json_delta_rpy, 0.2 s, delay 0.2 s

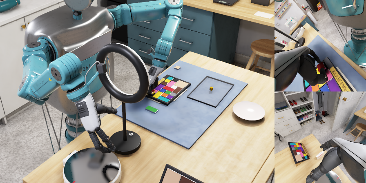R 631 -432 328, 25 61 -75, 50 -75 -44, 96, tips 15 -12 123, 21 106 124, 4 106 125. L 371 141 31, 1 14 -99, 1 99 14, 13, tips 18 -27 107, 18 -65 108, 6 -45 63. Base. Camera 1172 -1025 1010, -50 66 -57, 80 60 -1

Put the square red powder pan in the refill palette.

{"left": {"position": {"x": -0.5, "y": 0.5, "z": -9.3}, "rotation": {"roll": 0.4, "pitch": -2.1, "yaw": 0.4}, "grip": 0.00}}
